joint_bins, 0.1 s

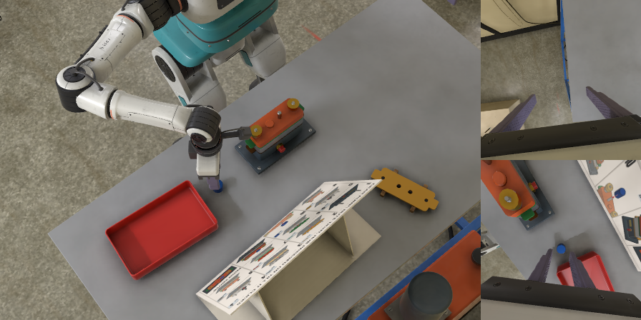R joints 126 65 -118 101 -75 92 -16, 437 -371 991, 0 0 -100, 75 -66 0, 43. L joints -35 134 26 72 129 -86 4, 493 453 1059, 0 0 -100, 0 -100 0, 128. Torso joints 332. Base. Camera 1082 -727 2562, -36 24 -90, 65 76 -6

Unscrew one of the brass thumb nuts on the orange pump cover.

130 127 129 126 130 131 143 86 128 128 128 128 128 128 128 255 128 128 128 128
